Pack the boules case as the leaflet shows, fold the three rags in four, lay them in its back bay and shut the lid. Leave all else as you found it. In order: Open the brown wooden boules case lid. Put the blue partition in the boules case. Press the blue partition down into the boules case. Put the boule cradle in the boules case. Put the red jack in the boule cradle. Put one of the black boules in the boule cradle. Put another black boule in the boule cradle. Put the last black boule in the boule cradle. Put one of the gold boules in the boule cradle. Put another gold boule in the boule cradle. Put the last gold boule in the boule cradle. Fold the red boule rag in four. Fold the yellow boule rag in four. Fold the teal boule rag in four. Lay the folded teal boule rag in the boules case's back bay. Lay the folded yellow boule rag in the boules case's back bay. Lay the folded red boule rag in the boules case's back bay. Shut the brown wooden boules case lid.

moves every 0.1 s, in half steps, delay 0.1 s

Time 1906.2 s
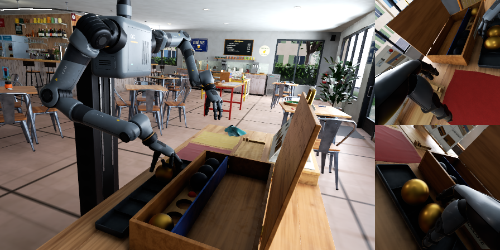C516 R485616477502600499600498502092t516492623i529601625m506601625r487540567e376546484 L538574564501600499454502589090t517506624i528400625m506400625r487460566e491474650

Re503502497
R500502500
hold
hold
Rt500503500i500498500m500497500
Rt500505500i500496500m500496500
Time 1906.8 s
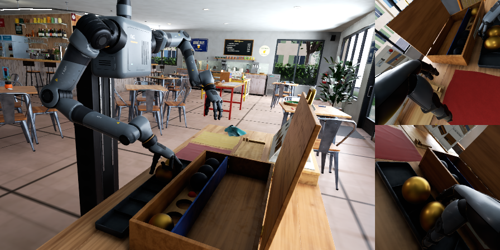C516 R485617477502600499600498502090t516493624i528600625m506600625r487540567e376546484 L538574564501600499454502589090t517506624i528400625m506400625r487460566e491474650

Rt500505500m500496500
Rt500504500i500497500m500495500
Rt500504500i500497500m500495500
Rt500504500i500497500m500495500
Rt500504500i500497500m500495500
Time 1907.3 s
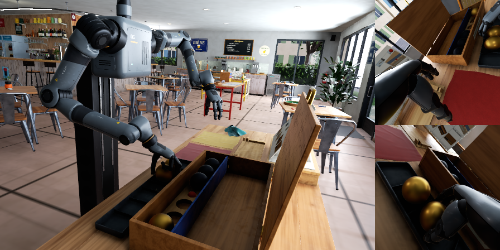C516 R485617477502600499600498502076t517501624i528594625m506593625r487540567e376546484 L538574564501600499454502589090t517506624i528400625m506400625r487460566e491474650

Rt500504500i500497500m500495500
Rt500504500i500497500m500495500
Rt500501500i500497500m500501500
Rt500499500i500497500
Rt500507500i500499500m500496499
Rt501523499i499492500m500488498r500500497
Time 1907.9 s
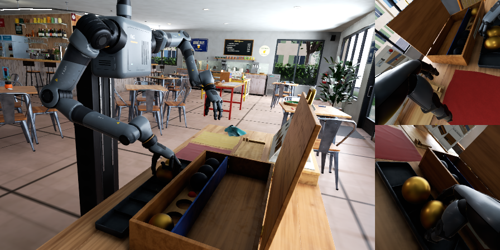C516 R485617477502600499600498502071t517503624i528590625m506590625r487540567e376546484 L538574564501600499454502589090t517506624i528400625m506400625r487460566e491474650

Rt502537495i499484500m500482497
Rt503539494i499482500m500481497r500500497
R500496500t503540493i499480499m500479497r500500497
R500490500r500500497
R502480499m500479496r500500497
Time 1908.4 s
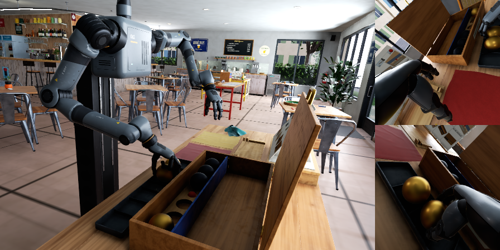C516 R485617477502600499600498502066t516506624i527590625m506588625r487540562e376546484 L538574564501600499454502589090t517506624i528400625m506400625r487460566e491474650

R503464501500500500500t504540492r500500497
R503454501
R501442502r500501498e492494503
R501434502e492494501
R499428498e492494503
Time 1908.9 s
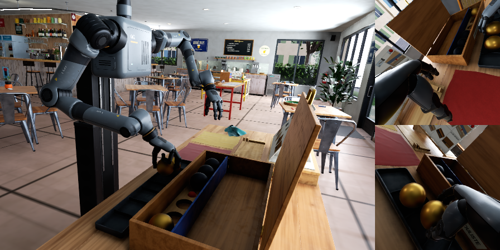C516 R485606478501600499600499502066t516506624i527589625m506588625r487541558e374545485 L538574564501600499454502589090t517506624i528400625m506400625r487460566e491474650

R499426492r500501499e495496498
R504434482498496501500
R507448468496492501500
R512464451494488502500
R515476435494484502500
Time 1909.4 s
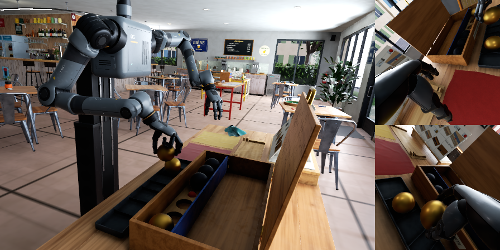C516 R486591472501600497600499506066t516506624i527589625m506588625r487542557e376546480 L538574564501600499454502589090t517506624i528400625m506400625r487460566e491474650

R514482427492482503500
R513484425492482501500e522500432
R511484426492482501500e522496432
R512484428492484503500e525494440
R512486428492484503500e526494444
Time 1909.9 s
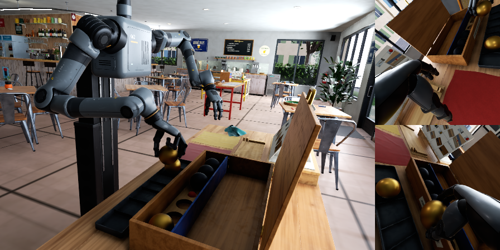C516 R490587453500600490597502522066t516506624i527589625m506588625r487542557e382546463 L538574564501600499454502589090t517506624i528400625m506400625r487460566e491474650

R512488428492482501500
R513494429492482501500
R515498431490482502500t505539492r500501499
R515502431491482503500
R513504429492482503500
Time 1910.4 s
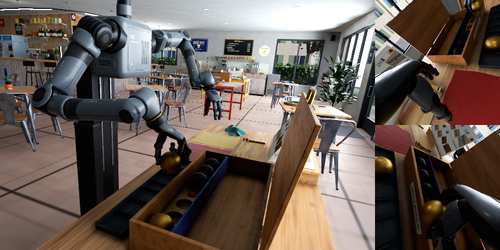C516 R494587433500599483592506538066t517506624i527590625m506588625r486543557e390544450 L538574564501600499454502589090t517506624i528400625m506400625r487460566e491474650

R515504429492482503500
R515504431492484501500
R515508435492484501500
R511516443492484501500
R507528459494490502500
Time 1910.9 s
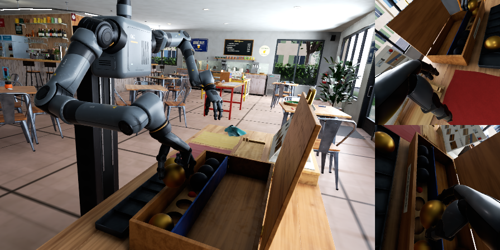C516 R498590415502597477585511552066t518507624i527590625m506588625r486543556e399542441 L538574564501600499454502589090t517506624i528400625m506400625r487460566e491474650

R503540478496496501500
R500548494
R498550501
R499546503
R501542502
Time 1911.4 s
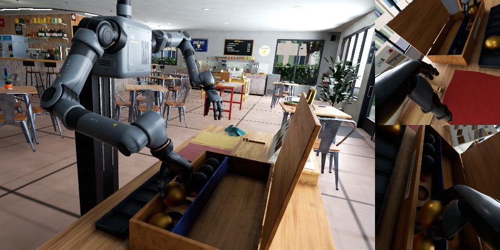C516 R499603410502597475583513554066t518507624i527590625m506588625r486543556e402544442 L538574564501600499454502589090t517506624i528400625m506400625r487460566e491474650

R500534500t502539493
R498530501
R498524501
R497520503
R499512503
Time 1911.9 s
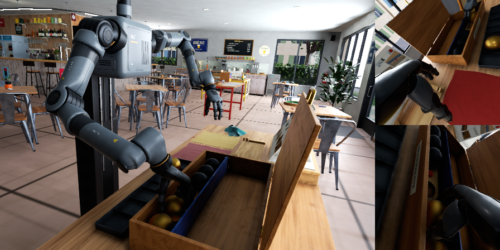C516 R499613410502597475583513554066t517507624i527590625m506588625r486543556e405545444 L538574564501600499454502589090t517506624i528400625m506400625r487460566e491474650

R499508503
hold
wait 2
R497502499t502528497i499486500m500485498
Rt500508500i500496500m500496500
Rt500499500i500501500m500501500
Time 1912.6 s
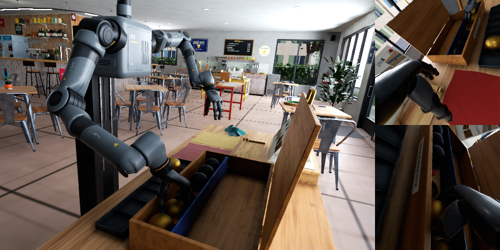C516 R499615410502597474583513554066t516506624i528590625m506588625r486543556e405546444 L538574564501600499454502589090t517506624i528400625m506400625r487460566e491474650

Rt500499500i500501500m500501500
Rt500498500i500501500m500501500
Rt500498500i500501500m500501500
R498500501t501493500i501506501m500505500r500499502
Rt501490499i501506500m500508499r500498506
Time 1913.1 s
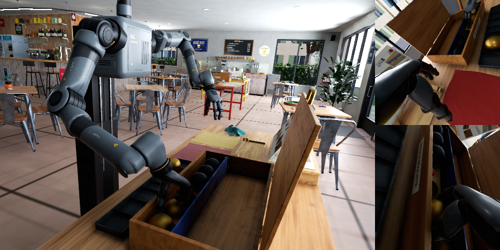C516 R498615410502597474583513554075t517503624i528595625m506593625r486543557e405546444 L538574564501600499454502589090t517506624i528400625m506400625r487460566e491474650

Rt500491499i501506499r500497507
Ri500501499m500501500r500498506
Ri500498500m500497501r500500504
Rt498499500i500496500r500500503
Ri500496500m500498500
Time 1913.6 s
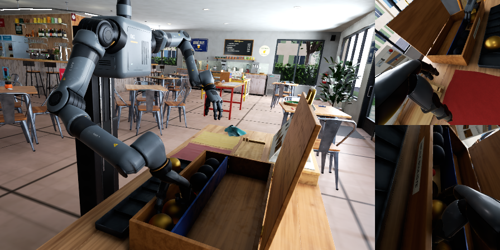C516 R498615410502597474583513554084t518496623i528597625m506596625r487540566e405546444 L538574564501600499454502589090t517506624i528400625m506400625r487460566e491474650

Rt498500500
Rt498501500
R499498498t497501500
R500488500t497502500
R503474501e496498499
R503458503e494496496
R504444505t500501500e490492491
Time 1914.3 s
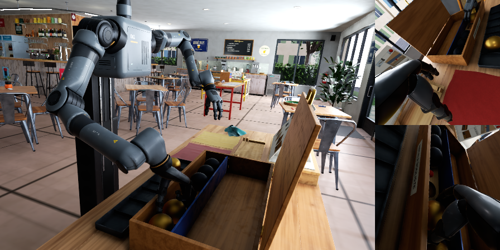C516 R499610410502597474583513554081t515498624i528595625m506595625r487540566e404545444 L538574564501600499454502589090t517506624i528400625m506400625r487460566e491474650

R500428506t501501500
R498424511502500499500t501500500
R498434529504504499500
R496454548506508500500t501499500i500501500m500501500
R497472567506510500500
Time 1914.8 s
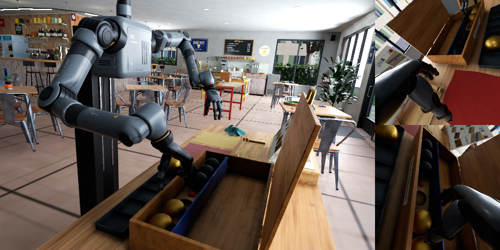C516 R498592416502597476585511552081t516498624i528595625m506595625r487540566e398542442 L538574564501600499454502589090t517506624i528400625m506400625r487460566e491474650

R496484582508512499500t500498500i500502500m500502500
R494486589508514499500i500501500
R490486591508514499500i500501500
R490486589508514497500m500501500e473514544
R491488588508512497500t500499500i500501500m500501500
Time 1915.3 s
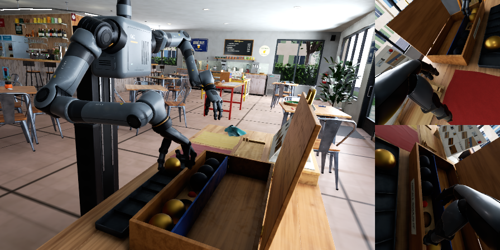C516 R496588440501598483591507541085t517496624i528597625m506597625r487540566e391545451 L538574564501600499454502589090t517506624i528400625m506400625r487460566e491474650

R493492587508512499500m500501500
R495498587508512499500t500498500i500501500m500502500
R494506589508514499500i500501500
R490512591508514499500i500501500
R490514591508512497500i500501500m500501500
